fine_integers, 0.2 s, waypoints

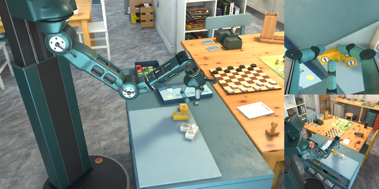R 481 371 77, 0 1 -100, -21 -98 0, 31, tips 0 -24 152, 20 12 152, -20 12 152. Base. Camera 972 -587 773, -55 65 -52, 78 62 -5
48114,37105,7694,-31188,3386,84,3085,0,-2410,15245,2044,1180,15204,-2033,1174,15238,0,0,0

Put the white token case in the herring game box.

51866,31699,7783,-30776,6091,-58,3116,0,-2433,15254,2057,1215,15175,-2071,1165,15249,-7,-1,4
